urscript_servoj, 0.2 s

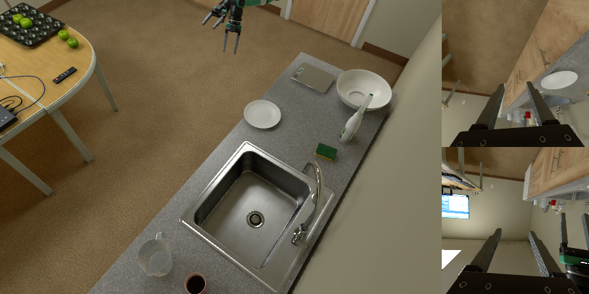R joints -41 -18 83 67 40 -57, 346 -91 235, 99 8 -9, -8 100 0, 60. L joints -27 9 89 155 73 -127, 417 98 193, 55 17 -82, -39 92 -7, 48. Torso joints 600. Base. Camera 1522 811 1261, -44 -31 -84, -57 82 0
servoj([-0.7104, -0.3091, 1.4453, 1.1665, 0.6969, -0.9928]) # right
rq_move(63) # right
servoj([-0.4657, 0.1549, 1.5559, 2.7124, 1.2691, -2.2213]) # left
rq_move(101) # left
set_torso([0.600])
set_base([0.000, 0.000, 0.0000])

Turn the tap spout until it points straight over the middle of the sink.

servoj([-0.7091, -0.3083, 1.4453, 1.1663, 0.6955, -0.9931]) # right
servoj([-0.4649, 0.1562, 1.5552, 2.7132, 1.2699, -2.2225]) # left
set_base([0.047, 0.011, 0.0075])
